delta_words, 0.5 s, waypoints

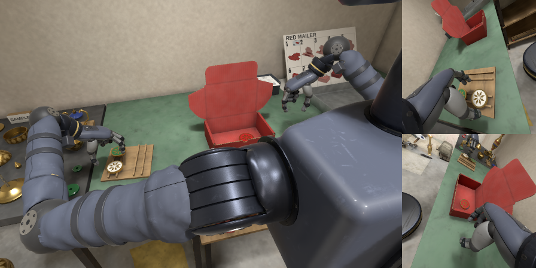R 316 450 699, 8 99 -8, -99 9 14, 28, tips 15 17 124, 15 76 126, 6 44 74, -10 40 67, -21 39 60. L -333 520 559, 3 100 2, -77 4 -64, 74, tips 15 -2 125, 24 -91 125, 6 -91 125, -10 -40 66, -21 -39 60. Base. Camera 1444, -3 62 78, 100 4 0

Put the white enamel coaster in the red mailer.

R open 1t500500500i500500500m500500499r500500500l500500500 L right 2 down 59 away 4 close 1t500500500i500500500m500500500r500500500l500500500 B500500500
